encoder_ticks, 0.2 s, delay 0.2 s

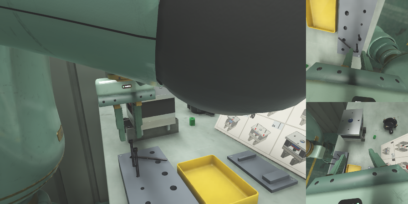R joints 77 36 -53 84 -106 112 82, 511 -117 248, -23 67 -70, 95 32 0, 70. L joints 96 -9 -99 99 117 -98 49, 314 -113 117, 0 0 -100, -100 0 0, 24. Torso joints 305. Base. Camera 265 -479 287, 26 92 -27, 95 -29 -7
2919,2454,1450,3005,842,3319,2983,70,3145,1950,920,3180,3374,933,2600,24,305,0,0,2048

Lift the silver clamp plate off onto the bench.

2919,2454,1450,3005,842,3318,2982,70,3193,1968,956,3206,3436,906,2614,30,306,0,0,2048
